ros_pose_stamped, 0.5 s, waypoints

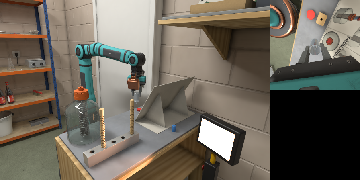R 578 85 173, 0 0 -100, 81 59 0, 36. Camera 1347 -599 517, -72 63 -29, 65 76 1
pose: {position: {x: 0.5784, y: 0.0852, z: 0.1727}, orientation: {x: 0.455, y: 0.890, z: 0.002, w: 0.001}}
gripper: {position: 0.0360}

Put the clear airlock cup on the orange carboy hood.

pose: {position: {x: 0.5861, y: -0.0921, z: 0.2828}, orientation: {x: 0.359, y: 0.933, z: 0.001, w: 0.004}}
gripper: {position: 0.0258}
